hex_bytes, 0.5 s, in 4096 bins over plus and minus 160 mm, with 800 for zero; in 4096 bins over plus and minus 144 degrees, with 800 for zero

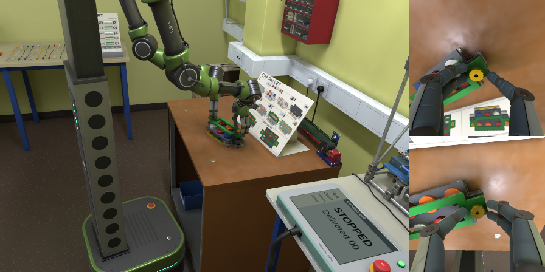R 195 737 1330, 2 100 -3, 42 -3 -91, 35, tips 0 -27 146, 12 25 146, -12 25 147. L 77 737 1495, 0 100 -3, 9 3 100, 35, tips 0 27 145, 12 -25 147, -12 -25 146. Base. Camera 826, 2 50 86, 100 -4 0

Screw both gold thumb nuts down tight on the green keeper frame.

7F980780D80480D497B968008008008008008008008008008047FA8048027EC49EB62800800800800800800800800800800800800
